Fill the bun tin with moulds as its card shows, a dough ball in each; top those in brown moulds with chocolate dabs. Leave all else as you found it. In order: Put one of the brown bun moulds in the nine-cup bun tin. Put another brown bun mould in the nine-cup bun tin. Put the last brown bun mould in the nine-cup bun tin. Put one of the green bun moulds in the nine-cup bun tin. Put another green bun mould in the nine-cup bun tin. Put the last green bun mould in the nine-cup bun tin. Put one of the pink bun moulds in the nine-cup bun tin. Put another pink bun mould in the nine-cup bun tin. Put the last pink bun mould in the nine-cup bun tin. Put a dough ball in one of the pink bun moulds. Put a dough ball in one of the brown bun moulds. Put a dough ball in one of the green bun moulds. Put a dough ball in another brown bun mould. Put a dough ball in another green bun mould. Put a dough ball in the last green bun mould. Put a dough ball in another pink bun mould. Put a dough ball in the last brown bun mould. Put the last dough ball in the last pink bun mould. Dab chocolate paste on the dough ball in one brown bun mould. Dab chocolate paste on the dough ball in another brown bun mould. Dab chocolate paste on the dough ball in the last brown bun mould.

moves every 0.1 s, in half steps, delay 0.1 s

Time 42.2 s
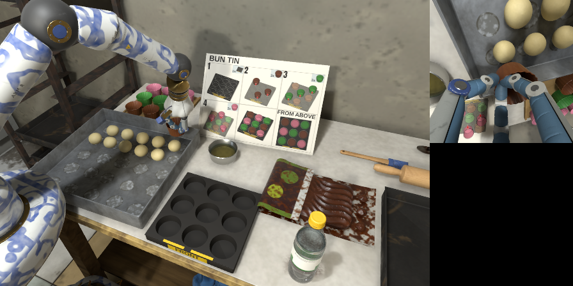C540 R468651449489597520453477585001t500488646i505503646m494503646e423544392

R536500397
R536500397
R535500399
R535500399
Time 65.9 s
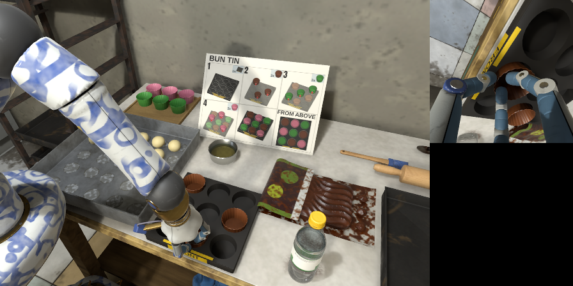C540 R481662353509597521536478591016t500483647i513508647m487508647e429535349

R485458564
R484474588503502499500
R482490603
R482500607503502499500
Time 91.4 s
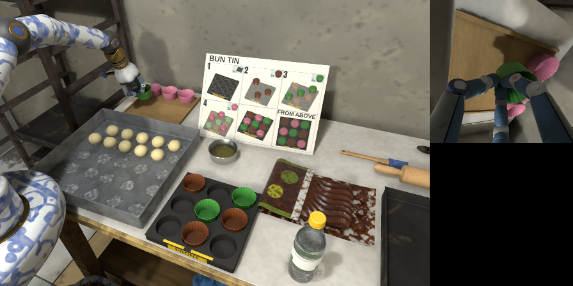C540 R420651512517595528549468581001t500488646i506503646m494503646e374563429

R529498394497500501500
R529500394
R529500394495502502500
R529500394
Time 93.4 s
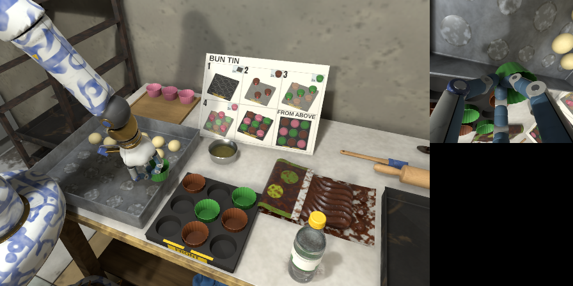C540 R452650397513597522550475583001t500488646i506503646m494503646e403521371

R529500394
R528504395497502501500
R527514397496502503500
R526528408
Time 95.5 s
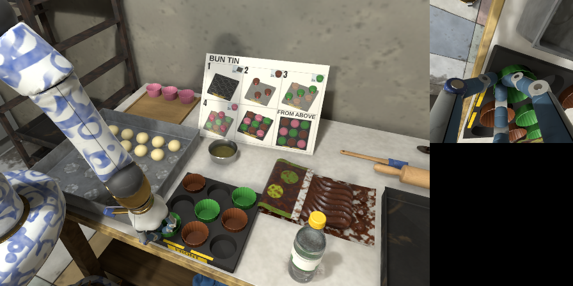C540 R461665362512597519551477583008t500484646i509505647m491505646e422529351

Rt500501500
hold
R500496500
R498490499
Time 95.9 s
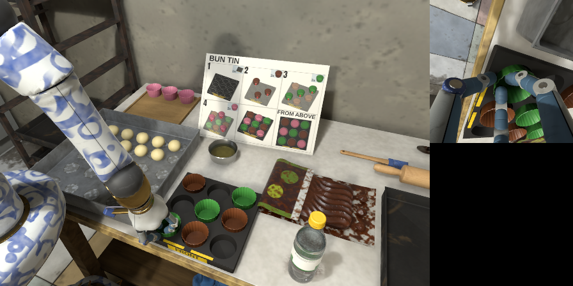C540 R461665362512597519551477583015t500484646i513507647m487507646e422529351

R497470496
R495452502
R494450535501500498500
R497460572504500497500
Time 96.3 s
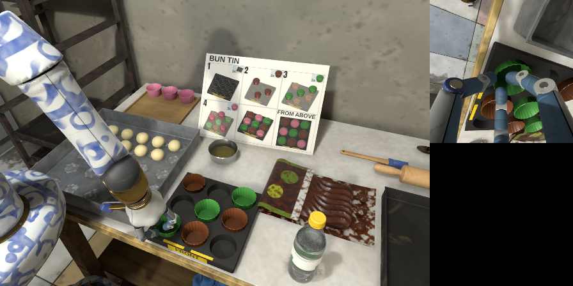C540 R461659362512597519551477583016t500484646i514508647m486508646e416525353

R500478598506500496500
R500494607506500496500
R500500612506500496500
R500500612509500496500
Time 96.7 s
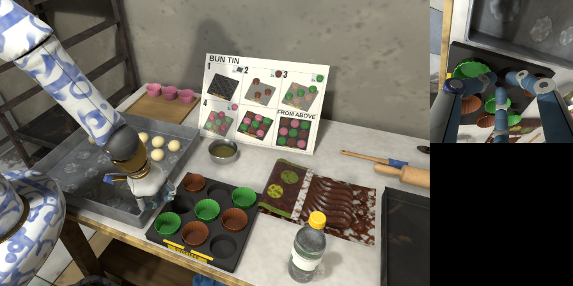C540 R460654381514596522551474582016t500484646i514508647m486508646e411523361

R500498610509500496500
R500498610506500496500
R501500613507498495500e497514555
R500500612507498495500e497516555
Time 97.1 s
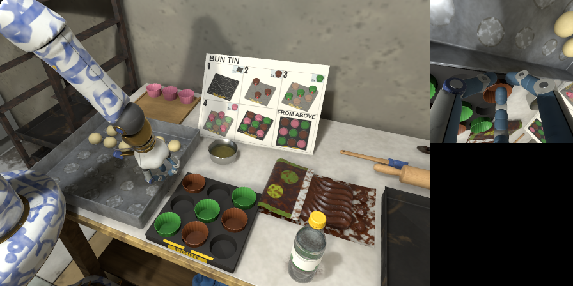C540 R460654405517595527550469581016t500484646i514508647m486508646e411525371

R500498612509500496500e495518554
R500498612509500496500e494520555
R501500613507500495500e491522558
R502500611506500496500
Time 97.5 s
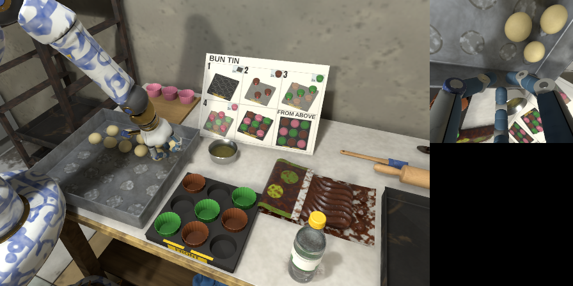C540 R460654430519593532548463579016t500484646i514508647m486508646e409529384

R500498610506500496500
R500498610507500495500
R500500612509500496500
R500500612509500496500
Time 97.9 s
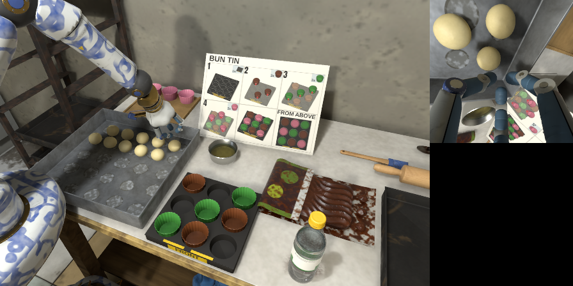C540 R460654455522591535548458578016t500484646i514508647m486508646e405535399

R500500610507500495500
R500500610507500495500
R501500613507500495500
R502500611507500495500
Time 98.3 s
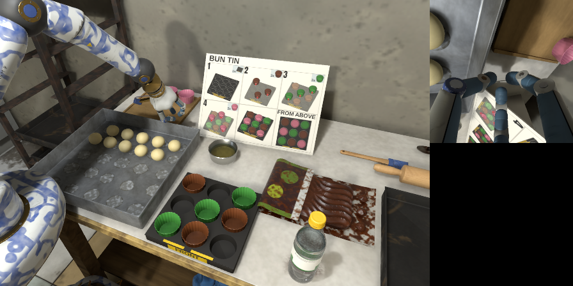C540 R460654479524589540546454576016t500484646i514508647m486508646e400545413

R503500609507500495500
R503500609509500496500
R504500607510500494500
R503500600508500493500
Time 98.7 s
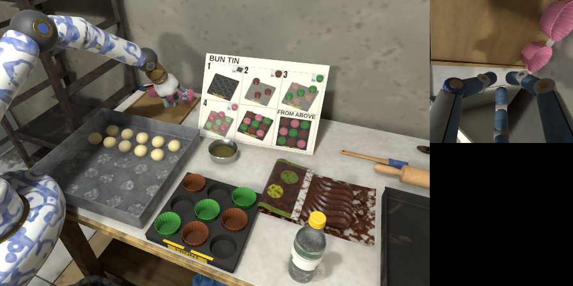C540 R460654504526586543545449573016t500484646i514508647m486508646e395561424

R501500581506500496500
R503500555505500498500
R506500528
hold
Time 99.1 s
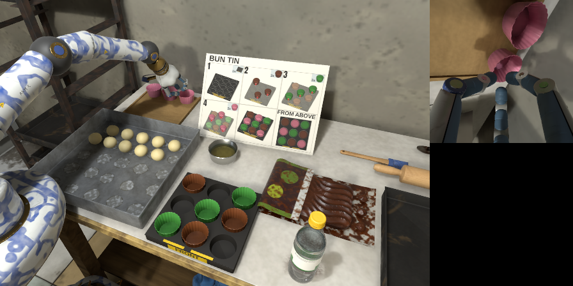C540 R460654522529584546544446571016t500484646i514508647m486508646e396577430

hold
hold
hold
hold
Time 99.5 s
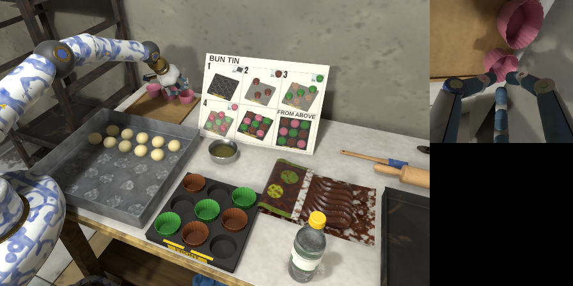C540 R461654523529583547544445571016t500484646i514508647m486508646e396578430

R504524502
R504548504501500498500
R505550507
R504534506
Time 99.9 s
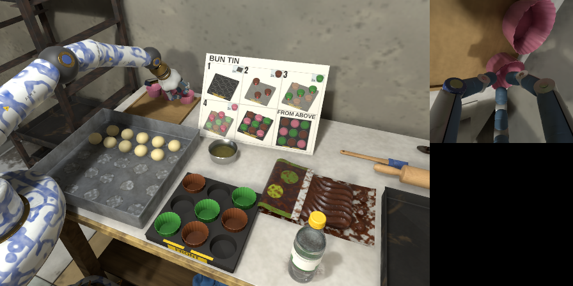C540 R461661524530583547543444571016t500484646i514508647m486508646e397582431

R504518502
hold
hold
hold
Rt500505500i495497500m504498500
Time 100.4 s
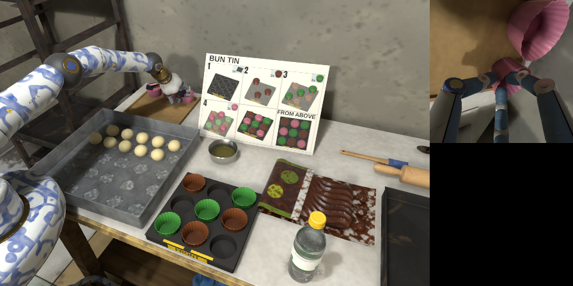C540 R462664524530583547543444571016t500484646i514508647m487508646e399587431

R500500500
Rt500499500
Rt500498500i495497500m504497500
Ri495497500m504497500
